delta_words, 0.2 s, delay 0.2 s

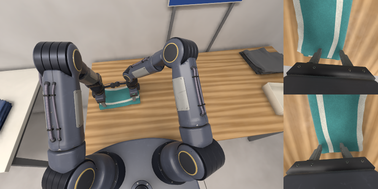R -57 734 448, 0 100 0, -20 0 98, 60. L -249 736 406, 0 100 0, 20 0 -98, 61. Base. Head -8 58. Camera 779, 0 85 53, 100 0 0

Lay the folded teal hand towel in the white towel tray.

R left 1 down 4 L down 3 away 1 B500500500
